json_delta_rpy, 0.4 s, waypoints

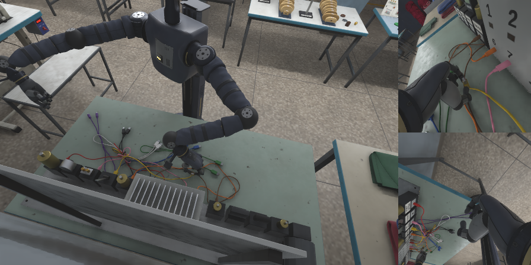R 656 -243 154, -24 91 -34, 9 -33 -94, 10, tips 18 29 107, 18 65 108, 6 43 74, -10 41 66, -22 40 59. L 408 464 20, 11 6 -99, 46 -89 0, 5, tips 19 -32 107, 19 -59 109, 7 -45 63, -11 -43 56, -22 -42 51. Base. Camera 683 678 862, -46 -34 -82, -65 76 5

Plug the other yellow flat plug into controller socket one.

{"right": {"position": {"x": 0.5, "y": 0.2, "z": -0.3}, "thumb": {"thumb_x": -0.3, "thumb_y": -0.3, "thumb_z": -0.5}, "index": {"index_x": 0.0, "index_y": 0.7, "index_z": 0.0}, "middle": {"middle_x": -0.1, "middle_y": 0.4, "middle_z": -0.3}, "ring": {"ring_x": 0.0, "ring_y": 0.0, "ring_z": 0.1}, "little": {"little_x": 0.1, "little_y": 0.0, "little_z": 0.1}}, "left": {"position": {"x": 1.4, "y": 1.0, "z": 1.9}, "rotation": {"roll": -0.1, "pitch": 0.0, "yaw": -0.1}, "grip": 0.00, "thumb": {"thumb_x": 1.8, "thumb_y": -19.9, "thumb_z": -12.8}, "index": {"index_x": 3.5, "index_y": 19.6, "index_z": -13.7}, "ring": {"ring_x": 0.4, "ring_y": 0.5, "ring_z": 0.4}, "little": {"little_x": 0.5, "little_y": 0.0, "little_z": -0.2}}}
